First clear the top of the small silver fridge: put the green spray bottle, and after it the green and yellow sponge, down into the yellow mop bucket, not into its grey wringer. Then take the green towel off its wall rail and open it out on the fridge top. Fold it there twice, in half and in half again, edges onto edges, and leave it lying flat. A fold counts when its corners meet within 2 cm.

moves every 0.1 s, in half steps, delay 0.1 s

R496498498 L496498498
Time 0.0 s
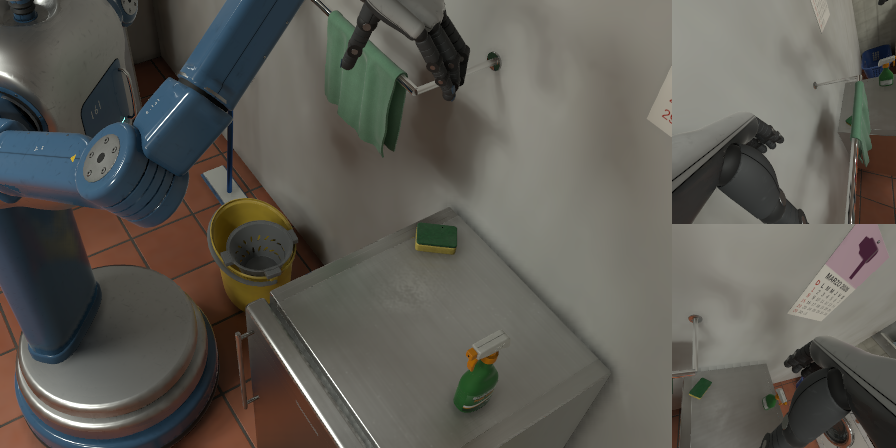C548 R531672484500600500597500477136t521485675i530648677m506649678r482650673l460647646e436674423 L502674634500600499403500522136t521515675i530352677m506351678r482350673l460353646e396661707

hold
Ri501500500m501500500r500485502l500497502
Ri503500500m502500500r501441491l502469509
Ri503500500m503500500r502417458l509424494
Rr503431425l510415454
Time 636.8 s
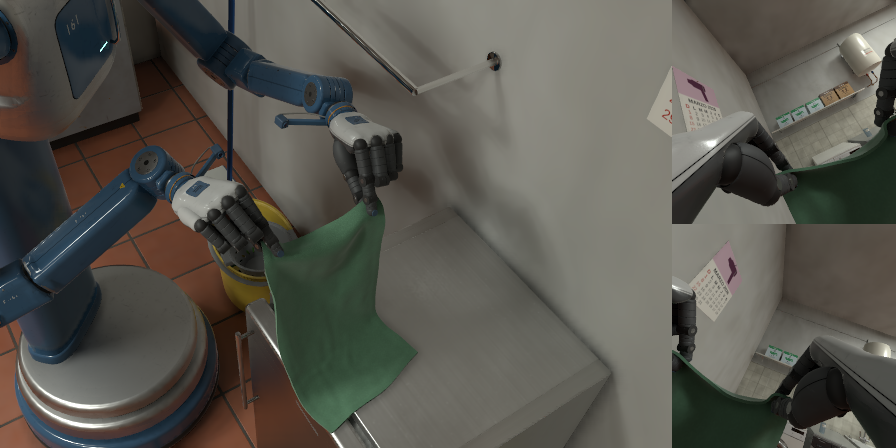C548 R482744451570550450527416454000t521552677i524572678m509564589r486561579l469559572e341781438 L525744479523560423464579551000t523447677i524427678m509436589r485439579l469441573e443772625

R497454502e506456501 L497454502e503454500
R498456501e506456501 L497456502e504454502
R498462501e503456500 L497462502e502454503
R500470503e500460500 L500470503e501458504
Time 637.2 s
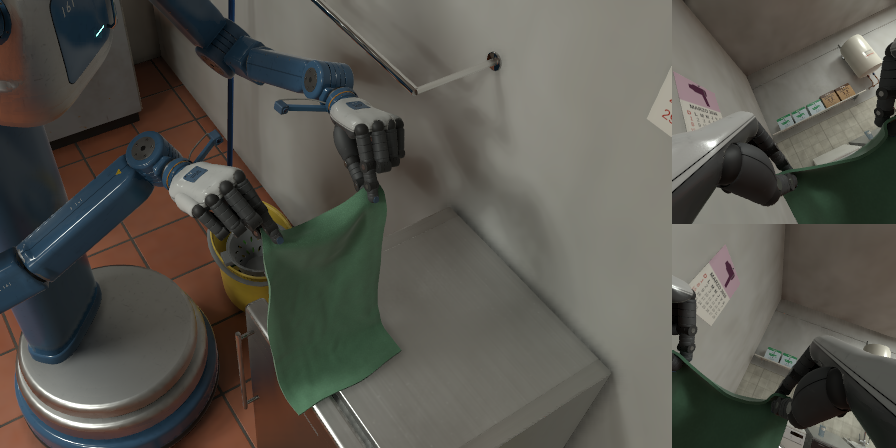C548 R482735451570550450527416454000t521552677i524572678m509564589r486561579l469559572e341772438 L525735479523560423464579551000t523447677i524427678m509436589r485439579l469441573e443764625

R498480504e502474499 L500480503e502472503
R497490502e504490499 Le503486500
hold
hold
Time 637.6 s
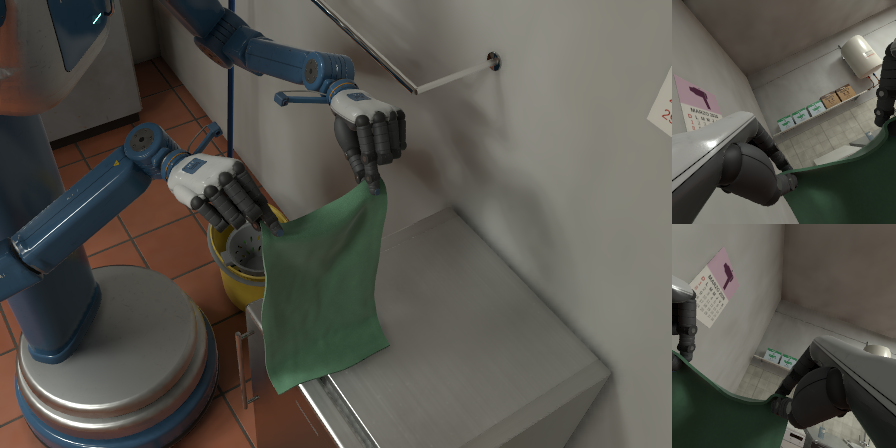C548 R482732451570550450527416454000t521552677i524572678m509564589r486561579l469559572e340767438 L525731479523560423464579551000t523447677i524427678m509436589r485439579l469441573e442758626

hold
hold
hold
hold
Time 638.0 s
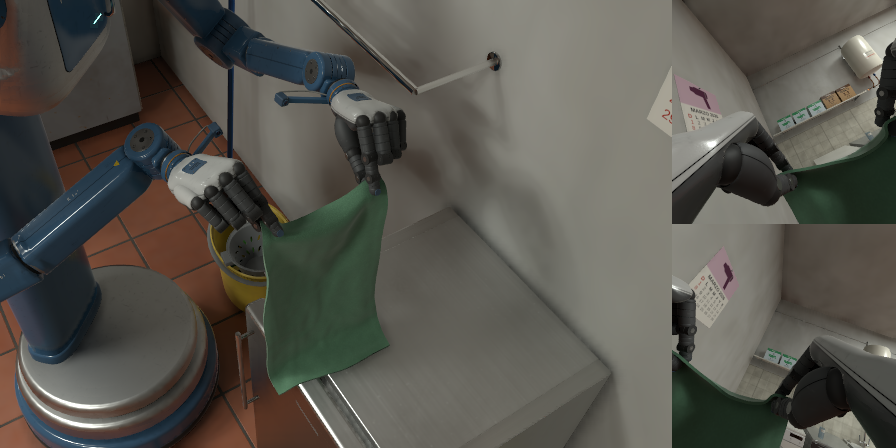C548 R482731451570550450527416454000t521552677i524572678m509564589r486561579l469559572e340767438 L525731479523560423464579551000t523447677i524427678m509436589r485439579l469441573e442758625

L497496502
hold
hold
hold
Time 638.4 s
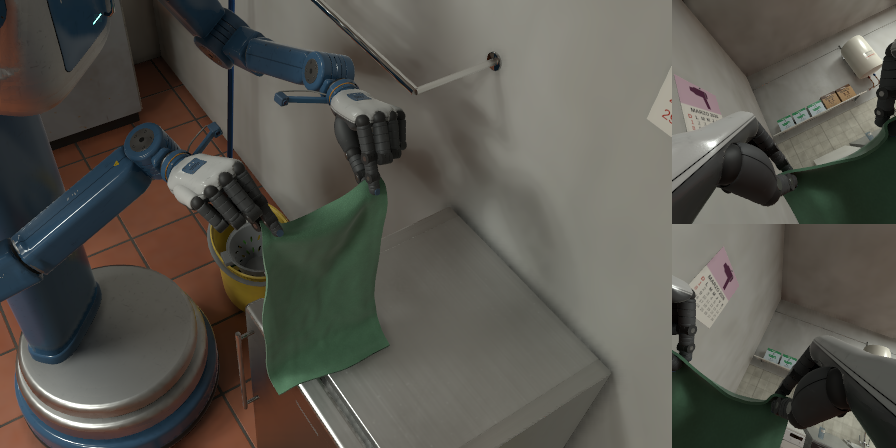C548 R482731451570550450527415454000t521552677i524572678m509564589r486561579l469559572e340767438 L525731479523560423464579551000t523447677i524427678m509436589r485439579l469441573e442758625

hold
hold
hold
hold
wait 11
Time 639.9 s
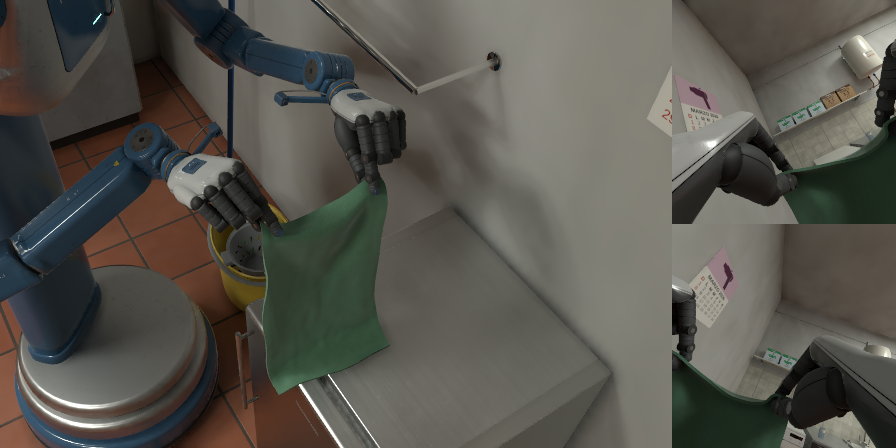C548 R482731451570550450527415454000t521552677i524572678m509564589r486561579l469559572e340767438 L525731479523560423464579551000t523447677i524427678m509436589r485439579l469441573e442758625

hold
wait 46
R497506510501500502500 L496500508501498502500
R493516517505500504500 L493504515504498505500
R486528525505500504500 L485516523505500504500
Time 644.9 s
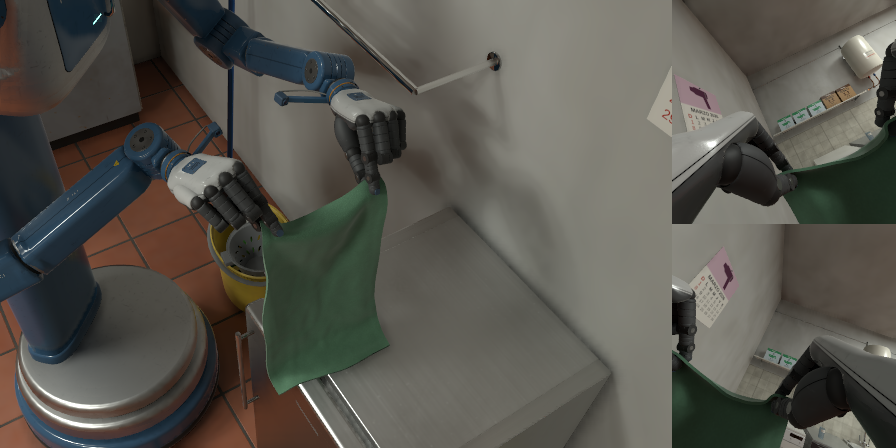C548 R482732451570551450528416454000t521552677i524572678m509564589r486561579l469559572e340767438 L525731479523560424464578551000t523447677i524427678m509436589r485439579l469441573e442758625

R479534530505500504500 L481528531505502504500
R476544535505498504500 L475544538505502504500
R475550540508498504500e476504518 L475548540505502504500
R473552542508498504500 L473552542505502504500
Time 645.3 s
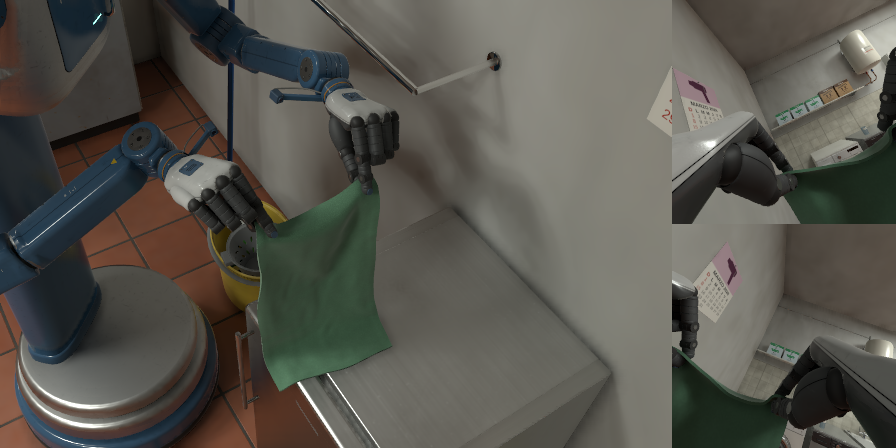C548 R478739457569554452530418451000t521552677i524572678m509564589r486561579l469559572e336768443 L522737485521564426462575554000t523447677i524427678m509436589r485439579l469441573e439759631

R472552540506498505500 L474552539506502505500
R474552539506498505500 L474554539506502505500
R474554539507496507500 L474552539506502505500
R474552539509496506500e477500516 L472552540505502504500
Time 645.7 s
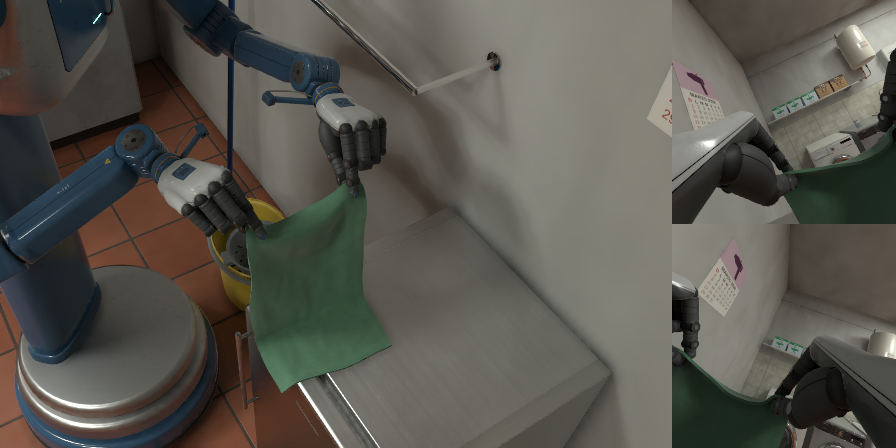C548 R473751465568559456533422447000t521552677i524572678m509564589r486561579l469559572e329769447 L517749493519567428460572557000t523447677i524427678m509436589r485439579l469441573e433760641

R474552539509498506500e479500515 L474552539505502504500
R474552539509498506500i505472488e480502517 L473554537506502505500
R475554538509498506500 L475554538508502504500
R474552536509498506500t503533488 L474554539508502504500
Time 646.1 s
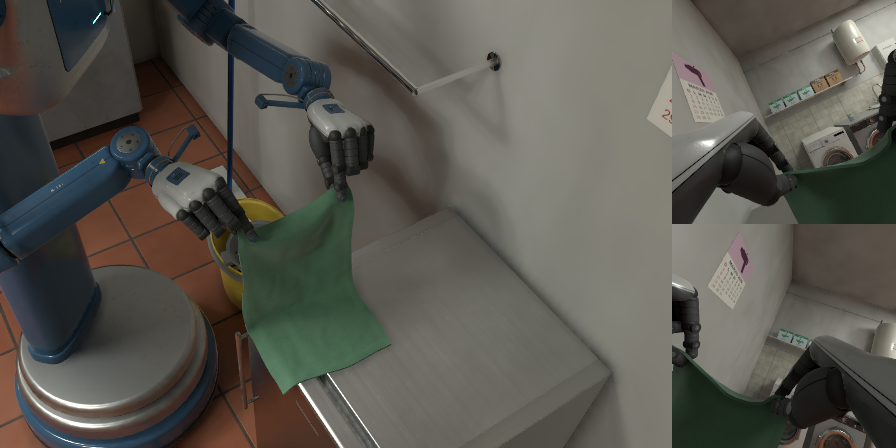C548 R468762473567564461537426443000t521552678i524571678m509564589r486561579l469559572e324768451 L512760501516570431458569560000t523447677i524427678m509436589r485439579l469441573e429759650

R474552536507496507500i505472487 L474550536506502505500
R476546532507496507500 L476546532506502505500
R482536526506498505500 L482536526505502504500
R488520514t503533488 L489522515
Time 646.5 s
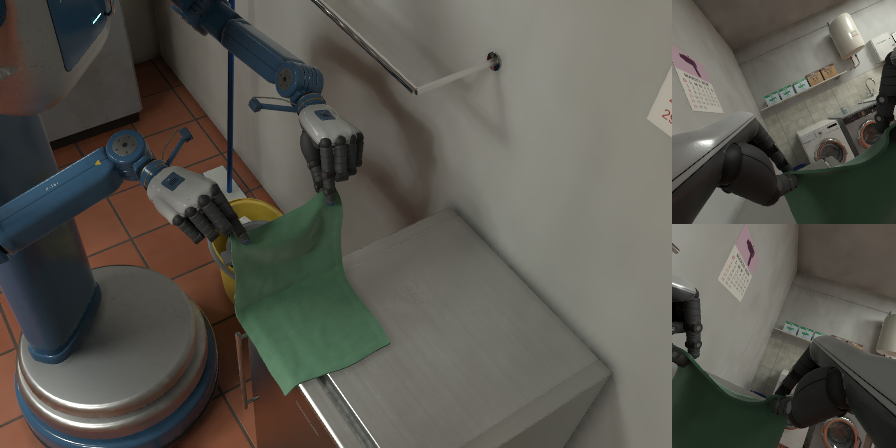C548 R463773481565568466541431440000t521553678i524572678m509564589r486561579l469559572e319768454 L507771509513574434457565563000t523447677i524427678m509436589r485439579l469441573e425757658

R495508506
R497500500
hold
hold
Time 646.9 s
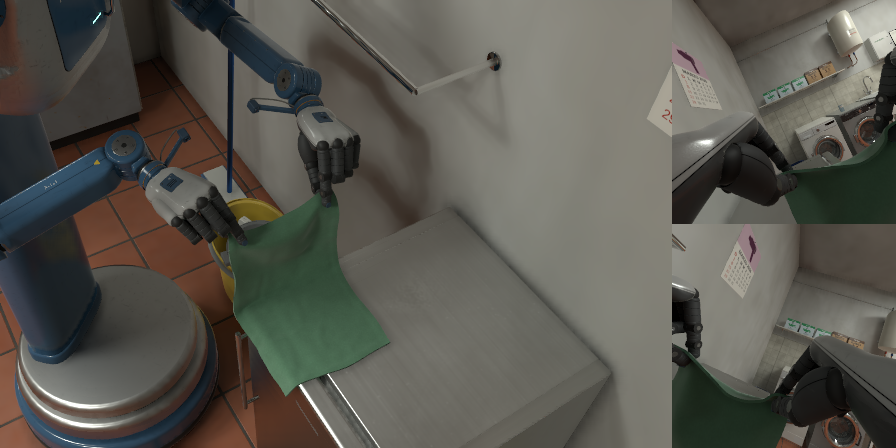C548 R462776483564569467542432440000t522554678i525573678m509564589r486561579l469559572e318768456 L506774511513574434457564564000t523447677i524427678m509436589r485439579l469441573e424756660

hold
hold
R497498500
L496498498
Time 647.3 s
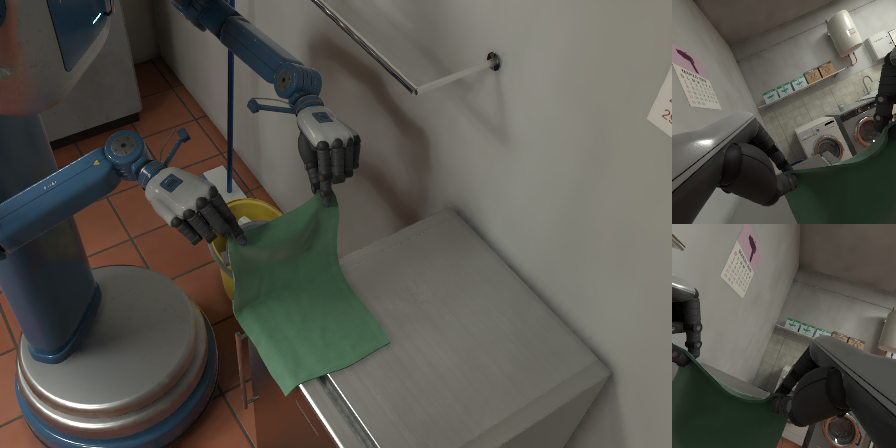C548 R462776483564570467542433439000t522554678i525573678m509564589r486561579l469559572e317768456 L506774511512575435457563564000t523447677i524427678m509436589r485439579l469441573e424756660

hold
hold
hold
R497498500
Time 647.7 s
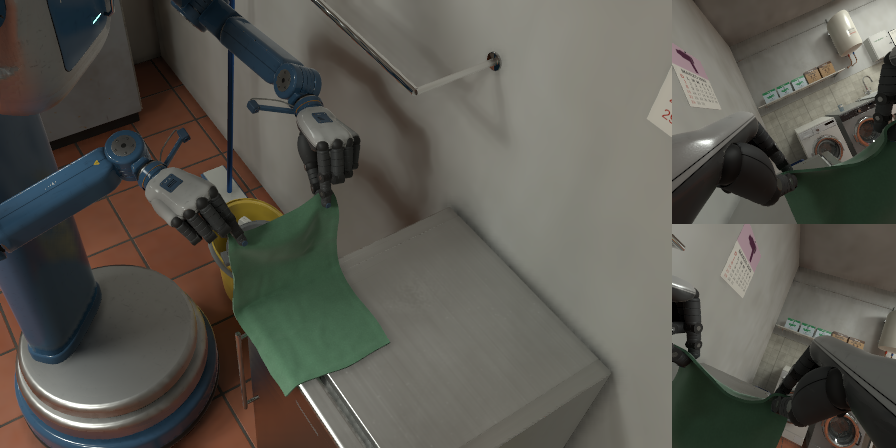C548 R462776483564570467542433439000t522554678i525573678m509564589r486561579l469559572e317768456 L506774510512575435457563564000t523447677i524427678m509436589r485439579l469441573e424756660

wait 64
R505482486499500498500e513500488 L506482488499500498500
R515466472498500497500e522500479 L516464474
R526448457494502495500e528500475 L526446457496498498500
R531442451491502494500e533500474 L530440449495498496500
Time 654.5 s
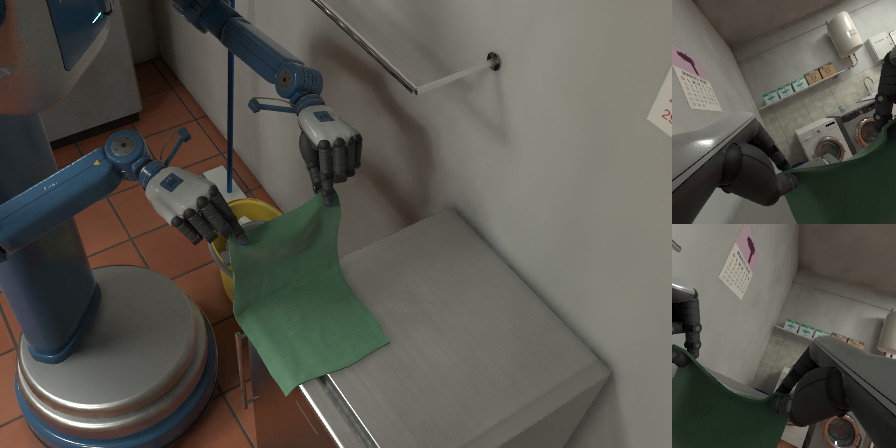C548 R463773480565569466541432440000t522554678i525573678m509564589r486561579l469559572e319768453 L507771508513574434457564564000t523447677i524427678m509436589r485439579l469441573e426757658

R533436447491502494500e536500471 L533434447494498495500
R531436448493502493500e535500470 L533434449495498494500
R530434449491502491500e538498470 L533434449494498495500
R530434449490502493500e539498469 L531434448494498495500
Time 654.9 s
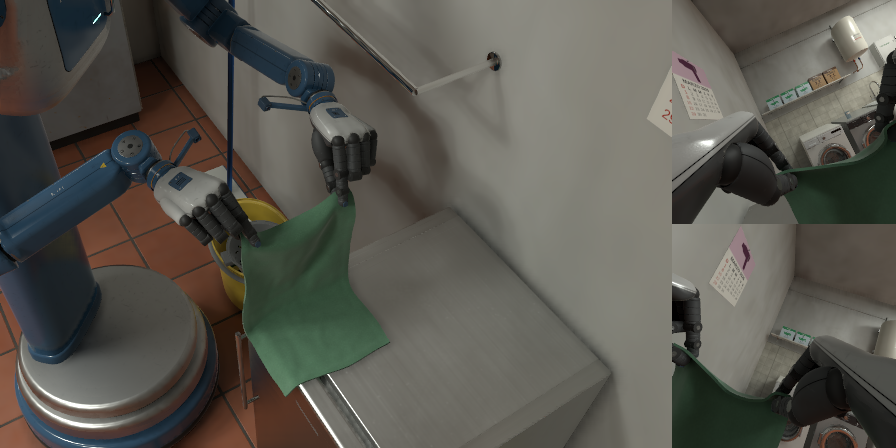C548 R471761469566564462538427443000t522554678i525573679m509564589r486561579l469559572e325768448 L514759497515571432458567561000t523447677i524427678m509436589r485439579l469441573e432759646

R531436448491502494500e541496471 L533436449494498495500
R531438451494502495500e542496472 L531434451494498495500
R530440453494502495500e542494472 L530438453494498495500
R527442456494502495500e543494474 L527442456495498496500
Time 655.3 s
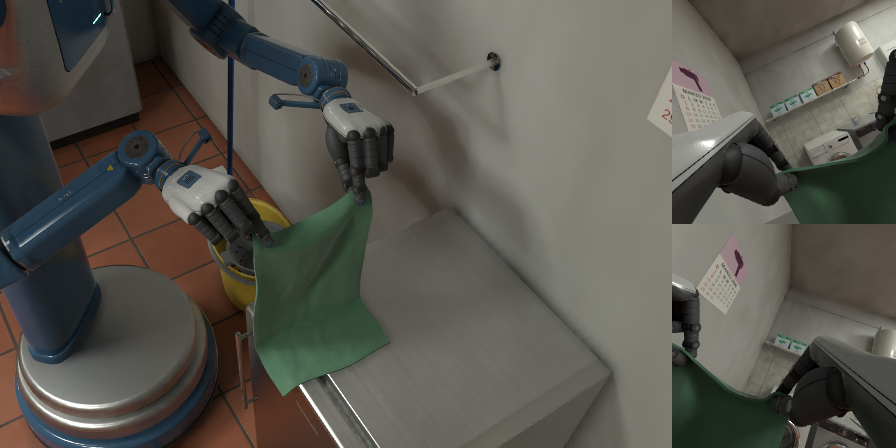C548 R478748458568560458535423447000t522554678i525573679m509564589r486561579l469559572e333767442 L521746487518568429460571558000t523447677i524427678m509436589r485439579l469441573e439758634

R527442458494502495500e543494474 L527442458495498496500
R527444458495502496500e544494476 L527444458
R528444457495502496500e544492476 L528444457496498495500
R527442456496502495500e546490474 L528444457495498496500
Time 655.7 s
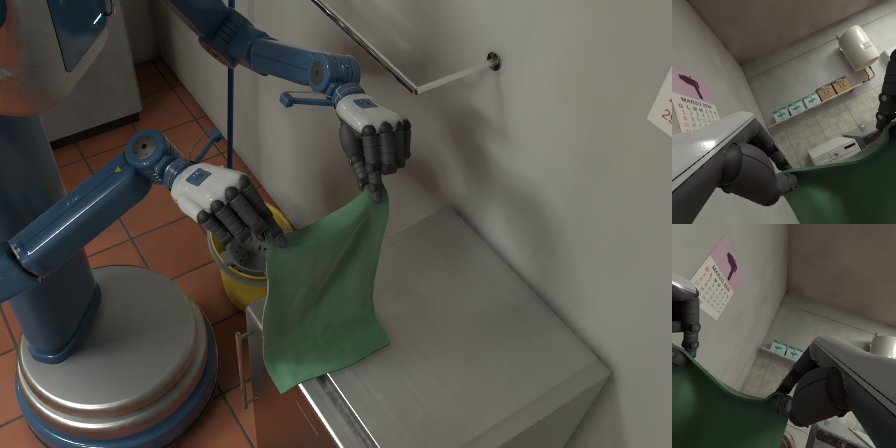C548 R484736449569556454532420449000t522554678i525573679m509564589r486561579l469559572e341766436 L528734477519566427461573556000t523447677i524427678m509436589r485439579l469441573e446756623

R527444458496502495500e546490474 L527444458495498496500e535476450
R526444461496502498500e546488474 L525446460e547464466
R524452465496502498500e541488478 L523450464498498497500e546462474
R519460472 L520460473496498498500e543464484
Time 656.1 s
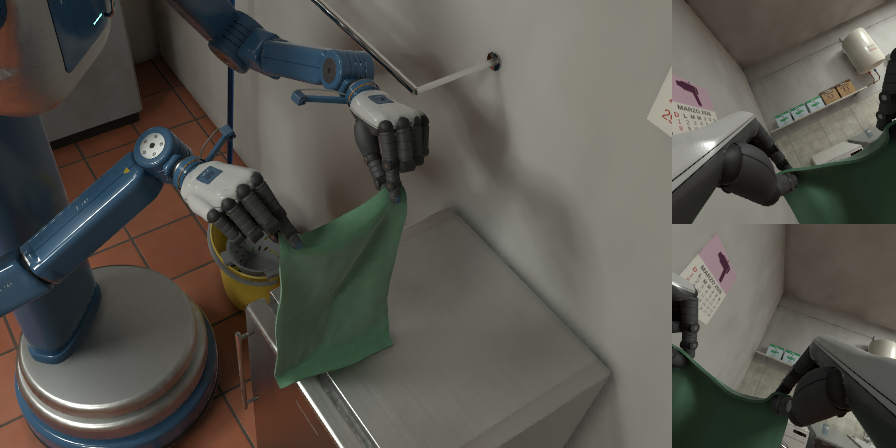C548 R489727441569554453530418450000t522554678i525573679m509564589r486561579l469559572e349764431 L533725469521564426462575554000t523447677i524427678m509436589r485439579l469441573e454751613

R514470478 L514470478e537466493
R509474481 L513474483e531470492
R508478484 L508476484499498498500e521478485
R508480484 L507480485e516486481
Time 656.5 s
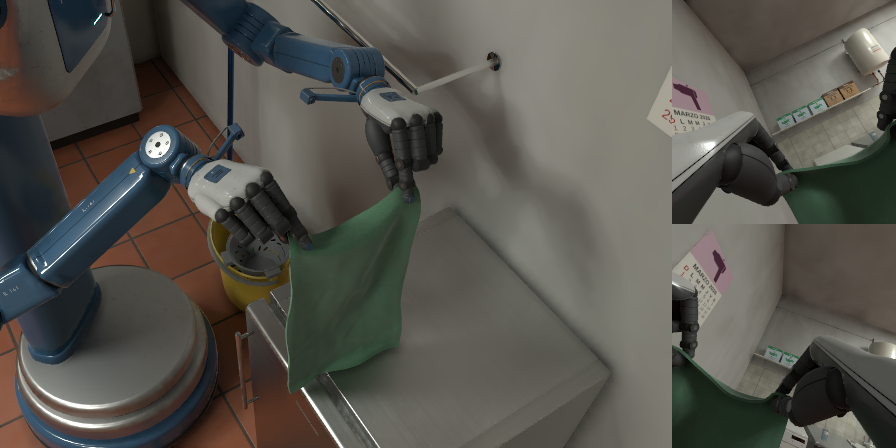C548 R494720434569553452529418451000t522554678i525573679m509564589r486561579l469559572e354761427 L538718462521563425462576553000t523447677i524427678m509436589r485439579l469441573e461744611

R506486491 L504488492e509490486
Le505494494
L498496504
hold
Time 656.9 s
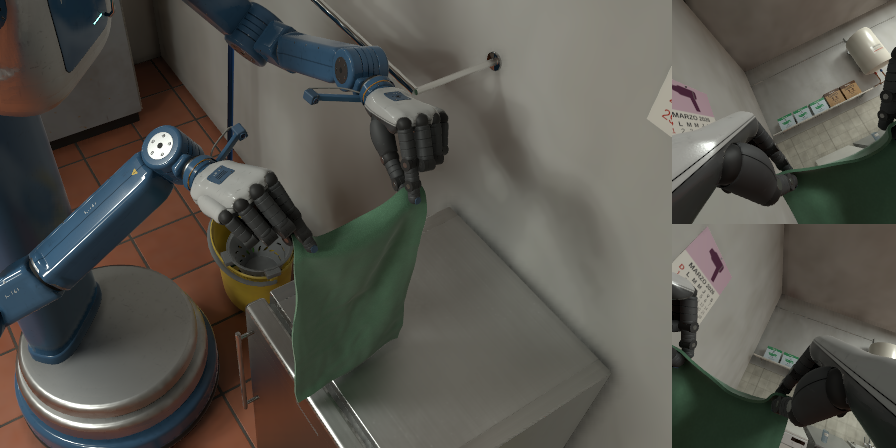C548 R496717431569553451529418451000t522554678i525573679m509564589r486561579l469559572e356760425 L539715459522563425462576552000t523447677i524427678m509436589r485439579l469441573e463743609

hold
hold
R498496504 L498498504
R499496506 L499498506
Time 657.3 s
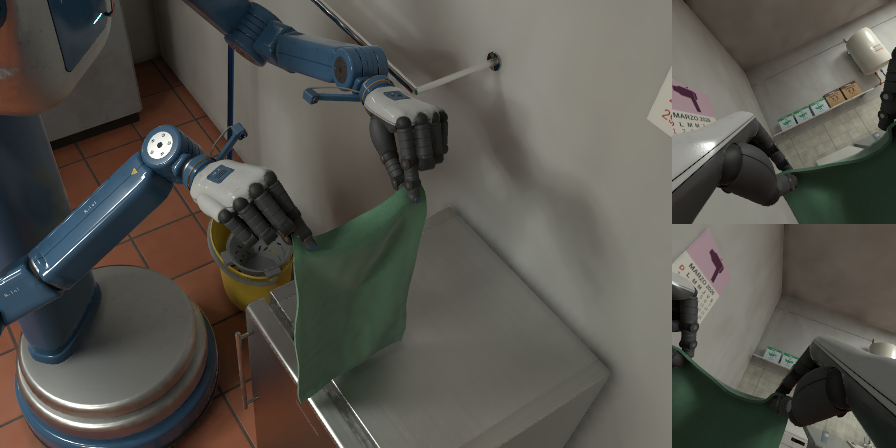C548 R495717431569553451529418451000t522554678i525573679m509564589r486561579l469559572e355760425 L539715459523562425462576552000t523447677i524427678m509436589r485439579l469441573e463743609

hold
hold
hold
hold
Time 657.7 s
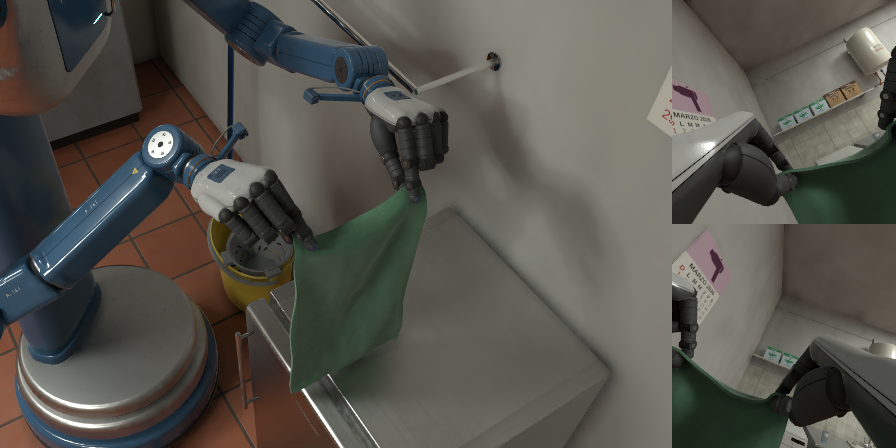C548 R496717431569553451529418451000t522554678i525573679m509564589r486561579l469559572e356761426 L540715460522562425462576552000t523447677i524427678m509436589r485439579l469441573e463743609

hold
hold
hold
hold
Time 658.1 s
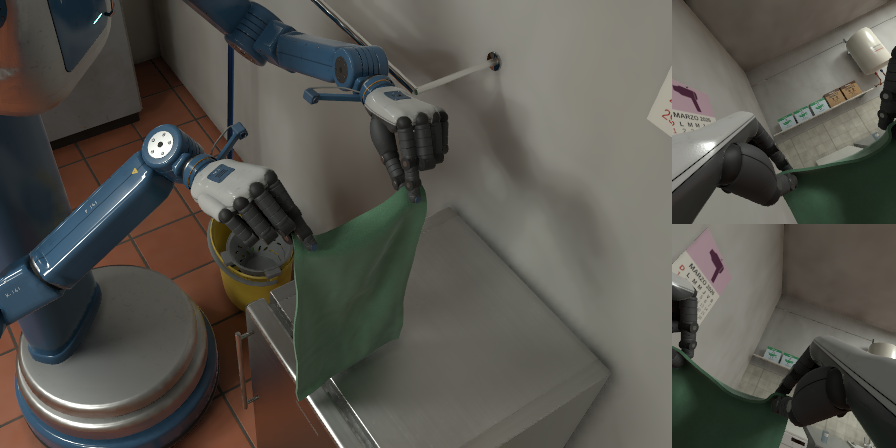C548 R496717431569553451529418451000t522554678i525573679m509564589r486561579l469559572e356761426 L540715460522562425462576552000t523447677i524427678m509436589r485439579l469441573e463743609

hold
hold
hold
hold
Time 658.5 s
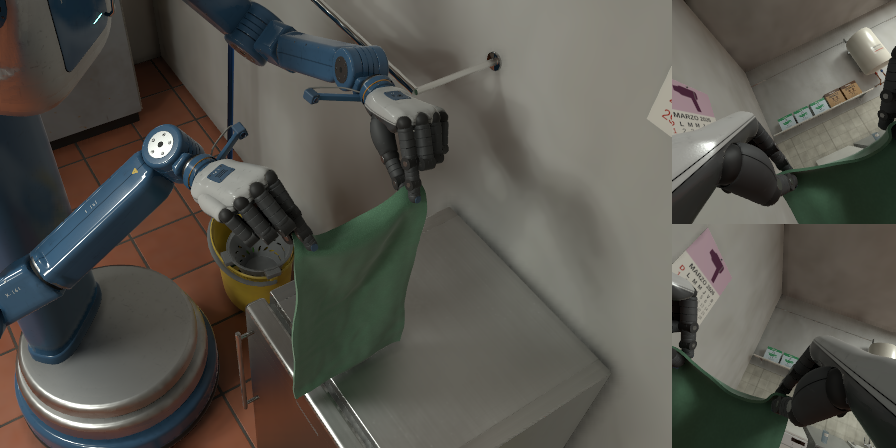C548 R496717431569553451529418451000t522554678i525573679m509564589r486561579l469559572e356761426 L540715460522562425462576552000t523447677i524427678m509436589r485439579l469441573e463743609

hold
hold
hold
hold
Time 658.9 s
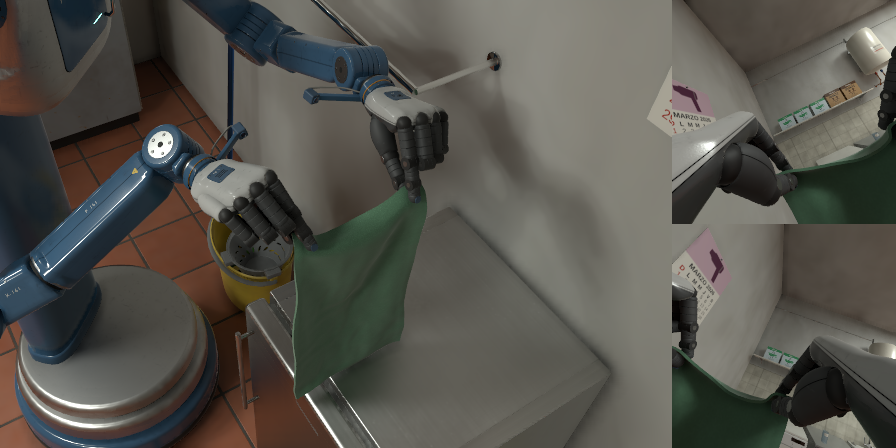C548 R496717431569553451529418451000t522554678i525573679m509564589r486561579l469559572e356761426 L540715460522562425462576552000t523447677i524427678m509436589r485439579l469441573e463743609

hold
hold
hold
hold
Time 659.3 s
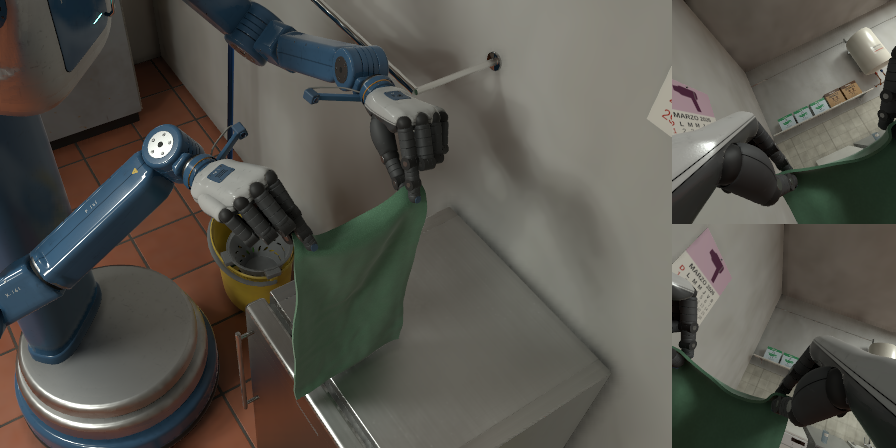C548 R496717431569553451529418451000t522554678i525573679m509564589r486561579l469559572e356761426 L540715460522562425462576552000t523447677i524427678m509436589r485439579l469441573e463743609

hold
hold
hold
hold
hold
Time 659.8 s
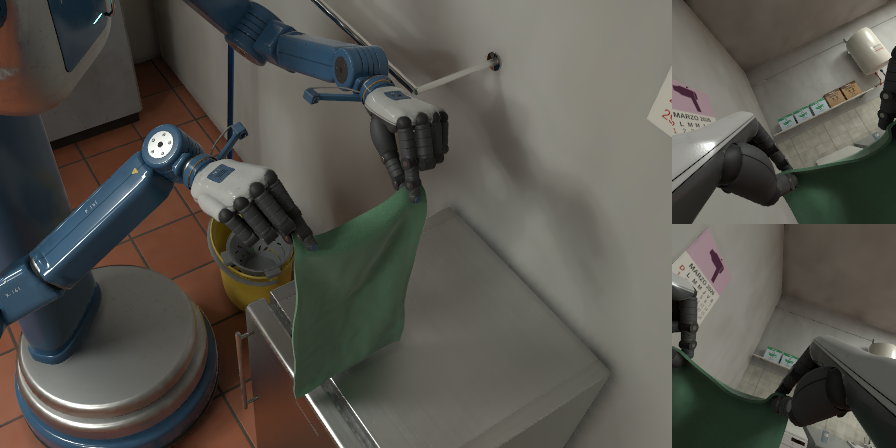C548 R496717431569553451529418451000t522554678i525573679m509564589r486561579l469559572e356761426 L540715460522562425462576552000t523447677i524427678m509436589r485439579l469441573e463743609

hold
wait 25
R494506512 L492504513
R489512523497502500500 L486512522
R484516529 L483516527
